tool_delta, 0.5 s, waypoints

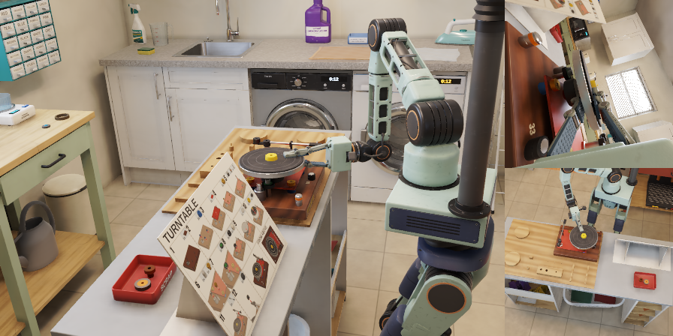R 77 665 1503, -98 -3 -20, 2 -100 2, 18. Base. Camera 803, -2 42 91, 100 6 0

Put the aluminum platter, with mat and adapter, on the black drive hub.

R501491499497500500482 B500500500
